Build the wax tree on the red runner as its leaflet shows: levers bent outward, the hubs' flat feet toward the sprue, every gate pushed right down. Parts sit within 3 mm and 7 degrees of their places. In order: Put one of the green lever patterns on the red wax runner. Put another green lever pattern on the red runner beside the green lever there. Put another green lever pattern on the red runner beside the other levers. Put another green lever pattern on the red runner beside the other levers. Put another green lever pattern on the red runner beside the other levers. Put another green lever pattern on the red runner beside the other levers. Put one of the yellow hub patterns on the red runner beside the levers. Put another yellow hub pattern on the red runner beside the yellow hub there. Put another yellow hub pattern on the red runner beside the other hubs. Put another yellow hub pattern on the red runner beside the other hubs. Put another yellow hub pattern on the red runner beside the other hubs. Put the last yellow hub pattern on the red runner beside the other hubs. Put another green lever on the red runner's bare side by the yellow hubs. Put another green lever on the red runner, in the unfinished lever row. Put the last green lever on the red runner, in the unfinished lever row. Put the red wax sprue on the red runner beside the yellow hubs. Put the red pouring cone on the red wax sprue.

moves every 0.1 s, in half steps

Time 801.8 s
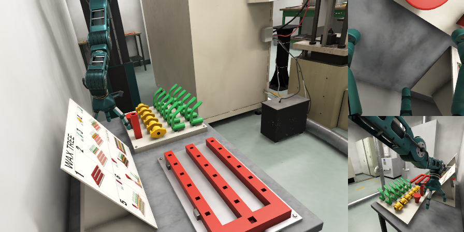C526 R419610462500600500532500405148t500416653i573542653m427542653e417528506

hold
R497506497495498498500t500506500i495497500m505497500
R492518490488496496500t500512500i490494500m510494500
R487526490478492493500t500511500i490494500m510494500
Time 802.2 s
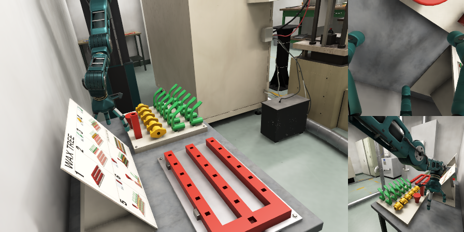C526 R418613461502600494534494406134t500425653i565538653m435538653e416532509

R489522487470488488500t500509500i491495500m509495500
R492514497464482486500t500506500i491495500m509495500
R496496506464476484500t500505500i491495500m509495500
R499482515463474482500t500505500i491495500m509495500
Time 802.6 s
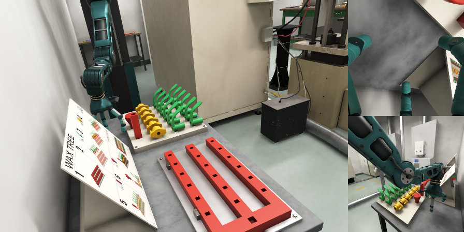C526 R417614460515595472544469416113t500433653i555532653m445532653e413548525

R509464524460466481500t500507500i491495500m509495500
R519450538458454480500t500508500i490495500m510495500
R530444555459444484500t500508500i490494500m510494500
R538444565461440489500t500508500i490494500m510494500
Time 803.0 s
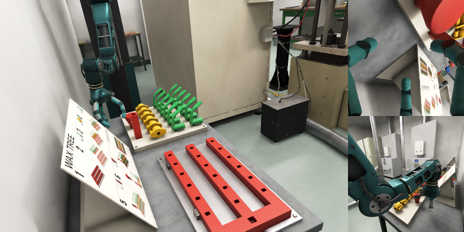C526 R422604469538581456562442447089t500442653i544525653m456525653e410560546

R545450573466436494500t500508500i490494500m510494500
R551456577470434499500t500508500i490494500m510494500
R558464578474432504500t500508500i489494500m511494500
R561468579475432508500t500512500i495497500m505497500
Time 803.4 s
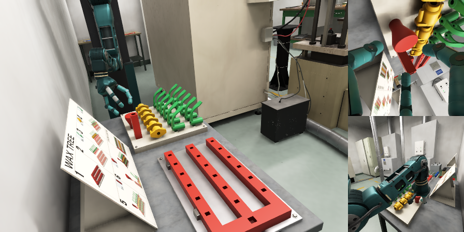C526 R433595485557573463577436493064t500452653i532518653m468518653e409564565

R562472581476434509500t500512500i495497500m505497500
R562474583476434509500t500513500i497498500m503498500
R562476583476434511500t500503499i494496498m506496498
R562478583476434511500t500502500i499499500m501499500
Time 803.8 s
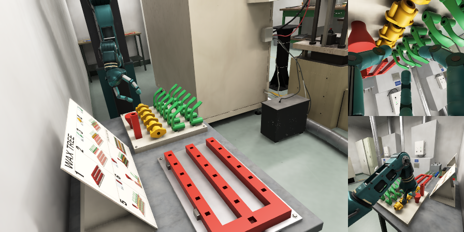C526 R446589502565574479574446540049t500464653i527516652m473516652e408565578

R560480584476432511500t500503499i498499499m502499499
R560484584479432512500t500511498i491495497m509495497
R560486584479434512500t500503500i501500500m499500500
R559486585478434511500t500500501
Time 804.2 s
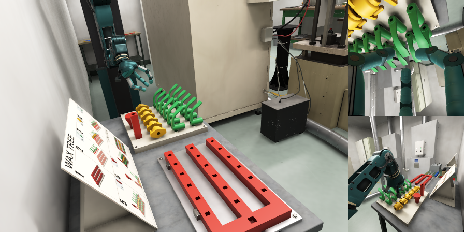C526 R459586520562578498550462578040t500470652i524514651m476514651e404564586

R557488585476432511500
R555488586476432511500t500499500
R553490587478434511500
R552492585478434511500
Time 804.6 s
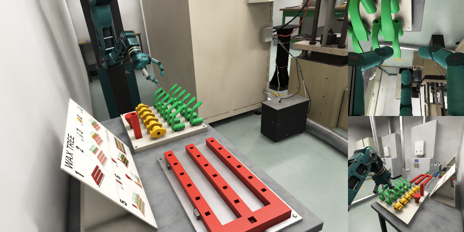C526 R469584539552584512510480597047t500468652i527516652m473516652e398564587

R550496584476432509500
R548496584476432509500
R545496583476434509500
R545496583475434508500
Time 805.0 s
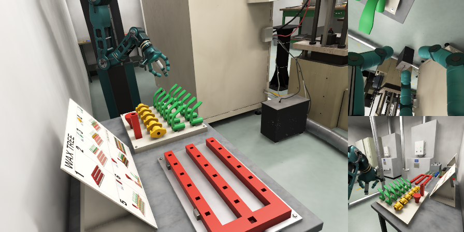C526 R479583556537591518464497593047t500468652i527516652m473516652e397564581

R541498583475434508500
R537500580473434508500
R535500572475438508500
R529502564477446507500
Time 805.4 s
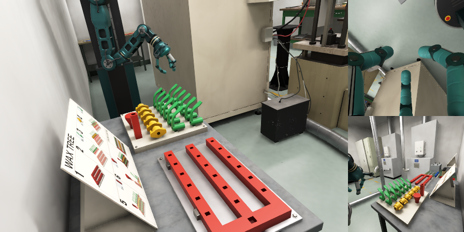C526 R485583570525596514430508571047t500468652i527516652m473516652e402565577

R521500548482460505500
R512500532488472502500
R506500515494484500500
R502500506
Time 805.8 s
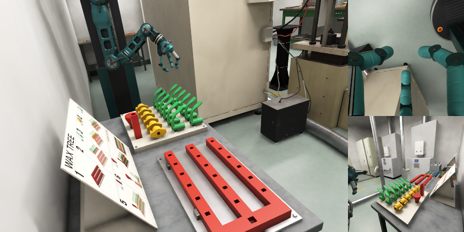C526 R488584577520598509415513552047t500468652i527516652m473516652e406565576

hold
hold
hold
B500500498
B499500492
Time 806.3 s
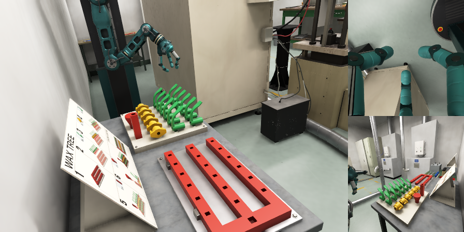C526 R488584577521597509416513552047t500468652i527516652m473516652e406565576

B497500484
B496500476
B495500469
R500500500 B493500461
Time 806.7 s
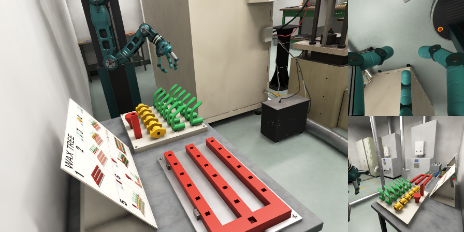C526 R486584573521597508420513558047t500468652i527516652m473516652e404565577

B492500454
B491500448
B490501442
R499500498 B489501436
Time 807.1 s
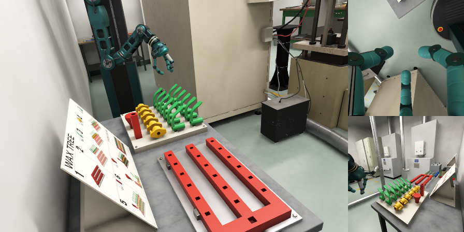C526 R481584565522597505428513568047t500468652i527516652m473516652e400565581

B488501431
B488501427
B487501423
B486501419
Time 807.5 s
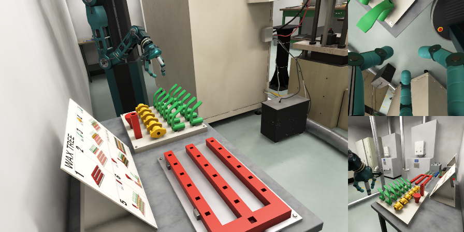C526 R471584553523597500446513583047t500468652i527516652m473516652e396565586

B485501416
B485501414
B485501412
B485501411
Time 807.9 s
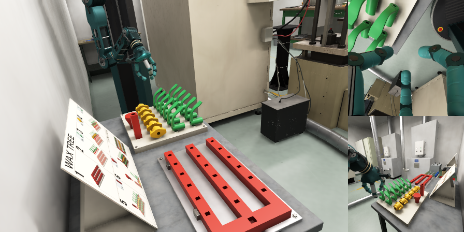C526 R457584544522597494468513594047t500468652i527516652m473516652e393565594

B485501410
R500500500 B485502411
B485502412
B485501415
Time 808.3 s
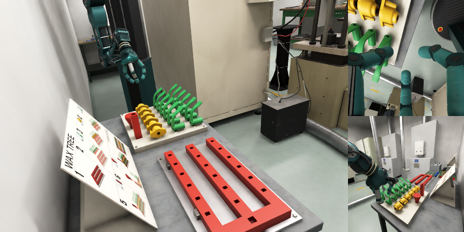C526 R441584538520597489493513599047t500468652i527516652m473516652e392565603

B486501418
B487501420
B487501423
B487501428
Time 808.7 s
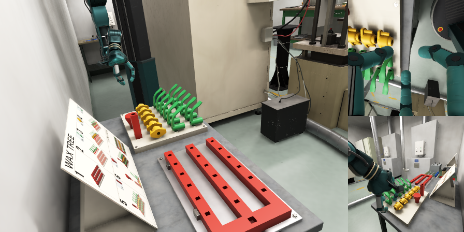C526 R427584536517597485513513598047t500468652i527516652m473516652e393565611

B488501434
B490501439
B491501444
B492501451
